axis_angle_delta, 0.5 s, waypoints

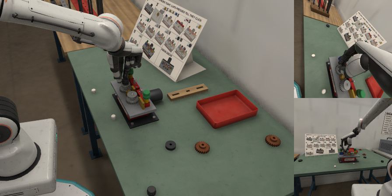R 459 212 130, -1 1 -100, 52 85 0, 7, tips 24 53 175, 33 77 177, 13 85 179, -14 60 80, -31 59 73. Base. Camera 358 -677 755, 17 75 -64, 98 -22 0

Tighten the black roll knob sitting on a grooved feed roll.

position: 1.1 -0.6 -0.2; rotation: -0.03 -0.02 -1.00 26.6; gripper: 0.4; thumb: -0.3 -0.1 0.0; index: -0.1 -0.1 0.0; middle: -0.4 -0.5 -0.3; ring: 0.0 0.2 -0.1; little: 0.1 0.0 0.0
base: 0.1 0.0 -0.1
